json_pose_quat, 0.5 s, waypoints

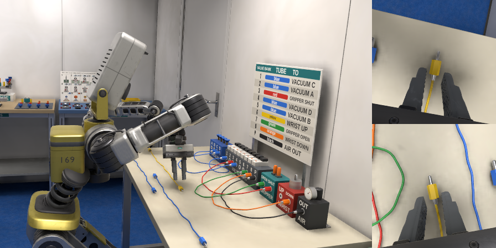R 336 -49 48, 0 -37 -93, -100 0 0, 23. L 338 465 47, -1 37 -93, 100 -1 -1, 23. Base. Camera -87 -1348 521, 31 93 -19, 95 -31 6
{"right": {"position": [0.336, -0.049, 0.048], "rotation": [0.134, 0.692, -0.696, 0.135], "gripper": 0.023}, "left": {"position": [0.338, 0.465, 0.047], "rotation": [0.138, -0.697, -0.691, -0.132], "gripper": 0.023}, "base": [0.000, 0.000, 0.000]}

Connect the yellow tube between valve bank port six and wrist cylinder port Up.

{"right": {"position": [0.338, -0.058, 0.017]}, "left": {"position": [0.339, 0.474, 0.015], "rotation": [0.138, -0.697, -0.691, -0.133]}}
